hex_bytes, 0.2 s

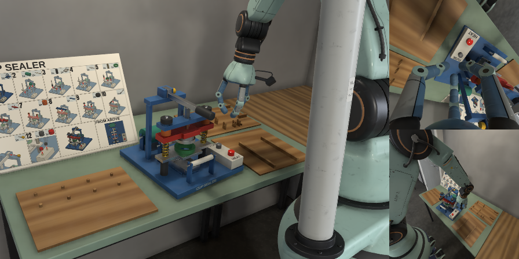R 142 409 1014, -12 99 -9, -74 -15 -65, 22, tips 0 -19 146, 16 10 147, -16 9 147. Base. Camera 571, 3 43 90, 100 -7 0

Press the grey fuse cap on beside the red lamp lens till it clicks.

7FE7FB7F8800800800D8A800800800800800800800800800800800800
